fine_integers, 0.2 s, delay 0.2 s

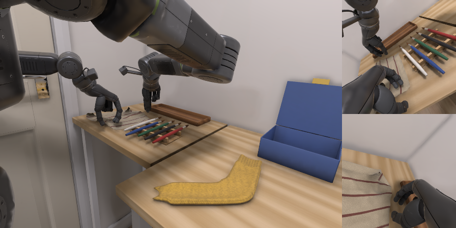R 569 -371 42, 0 -1 -100, 99 -12 0, 20, tips 15 29 124, 24 64 125, 6 65 125, -10 40 66, -22 39 59. L 440 -217 36, -7 -2 -100, -57 82 2, 37, tips 15 -21 125, 24 -73 125, 6 -73 126, -10 -40 66, -22 -39 60. Base. Camera -242 -285 273, 93 -22 -30, -22 -97 3
56910,-37070,4191,23452,20810,-33,1991,1489,2930,12432,2412,6381,12540,643,6460,12502,-986,4025,6603,-2163,3893,5947,43956,-21748,3624,9149,-29279,-36,3734,1492,-2066,12457,2405,-7272,12548,598,-7327,12555,-976,-4016,6575,-2158,-3923,5975,0,0,0

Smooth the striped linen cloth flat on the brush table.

54222,-36487,4546,28157,13279,-758,2593,1488,2522,12433,2412,6850,12539,644,6871,12502,-989,4033,6612,-2143,3887,5946,44909,-23921,3921,9217,-29123,175,3525,1488,-2113,12458,2401,-7250,12547,591,-7281,12482,-980,-4009,6547,-2132,-3924,5945,9,-1,-4
